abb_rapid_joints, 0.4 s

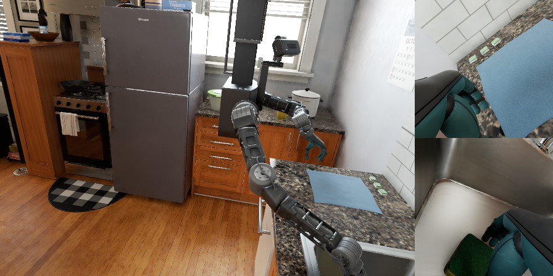R joints 25 59 -18 44 71 -45 -13, 500 -743 778, -8 3 -100, 92 -38 -8, 71, tips 15 4 125, 21 90 125, 4 90 125, -12 90 122. L joints 75 13 -84 114 40 -102 92, 432 -70 987, 0 1 -100, -100 1 0, 45, tips 15 -17 124, 21 -77 125, 4 -77 125, -12 -78 122. Torso joints 346. Base. Camera 54 -1400 1597, -14 91 -40, 98 18 7
T_ROB_R: MoveAbsJ [25.0,59.3,-18.1,43.5,70.6,-45.4,-13.2], vmax, fine, tool0;
T_ROB_R: g_MoveTo 70.5;
T_ROB_R: Set_thumb [15.0,4.0,124.6];
T_ROB_R: Set_index [20.8,89.5,125.1];
T_ROB_R: Set_middle [3.6,89.5,125.5];
T_ROB_R: Set_ring [-12.4,90.4,121.7];
T_ROB_L: MoveAbsJ [75.3,13.4,-84.2,114.0,40.5,-101.6,91.5], vmax, fine, tool0;
T_ROB_L: g_MoveTo 45.3;
T_ROB_L: Set_thumb [15.3,-16.8,124.2];
T_ROB_L: Set_index [20.9,-76.8,125.3];
T_ROB_L: Set_middle [4.1,-77.4,125.2];
T_ROB_L: Set_ring [-12.4,-77.8,121.7];
Set_torso [345.9];
Set_base [0.0,0.0,0.0];

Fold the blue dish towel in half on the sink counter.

T_ROB_R: MoveAbsJ [21.0,70.3,-16.9,57.8,73.4,-52.6,-3.3], vmax, fine, tool0;
T_ROB_R: g_MoveTo 51.9;
T_ROB_R: Set_thumb [15.0,14.6,124.5];
T_ROB_R: Set_index [20.8,79.0,125.1];
T_ROB_R: Set_middle [3.6,79.9,125.4];
T_ROB_R: Set_ring [-12.4,78.0,121.7];
T_ROB_L: g_MoveTo 45.4;
T_ROB_L: Set_thumb [15.4,-16.5,124.3];
T_ROB_L: Set_middle [4.1,-76.5,125.4];
T_ROB_L: Set_ring [-12.4,-78.0,121.7];
Set_base [-0.2,0.0,0.0];
